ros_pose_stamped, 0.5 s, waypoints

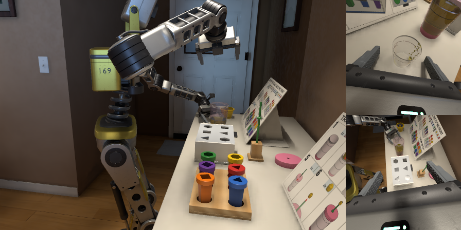R 327 -240 1211, 37 69 -63, 93 -34 17, 110. L 504 249 821, 24 -83 -50, -96 -28 0, 110. Base. Camera 4 -1140 1274, 17 95 -27, 98 -18 1
right_pose: {position: {x: 0.3272, y: -0.2397, z: 1.2114}, orientation: {x: -0.717, y: -0.546, z: -0.393, w: 0.180}}
right_gripper: {position: 0.1100}
left_pose: {position: {x: 0.5040, y: 0.2485, z: 0.8214}, orientation: {x: 0.692, y: -0.520, z: 0.401, w: 0.299}}
left_gripper: {position: 0.1100}
base: {forward: 0.0000, left: 0.0000, turn_left: 0.000}

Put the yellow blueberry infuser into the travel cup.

right_pose: {position: {x: 0.3273, y: -0.2397, z: 1.2115}, orientation: {x: -0.717, y: -0.546, z: -0.393, w: 0.180}}
left_pose: {position: {x: 0.5028, y: 0.2533, z: 0.8275}, orientation: {x: 0.691, y: -0.523, z: 0.403, w: 0.295}}
